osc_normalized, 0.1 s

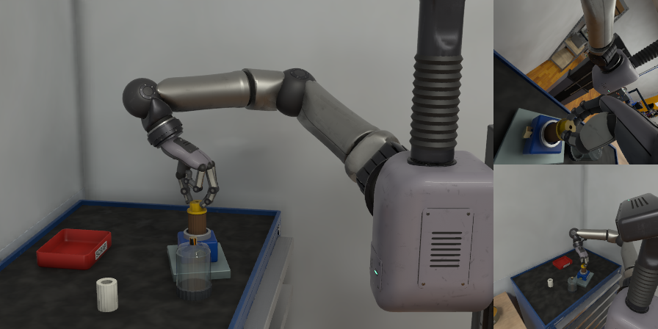R 402 -240 125, 0 -1 -100, -92 40 -1, 16, tips 12 25 104, 20 53 105, 5 55 105, -9 36 47. Base. Camera 331 1065 532, -1 -97 -25, -100 1 0

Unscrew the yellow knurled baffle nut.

[0.001, 0.002, -0.002, 0.000, 0.000, -0.026, 0.92, -0.002, -0.057, 0.019, 0.006, 0.029, 0.010, 0.001, 0.038, 0.015, 0.000, 0.000, 0.000, 0.000, 0.000, 0.000]
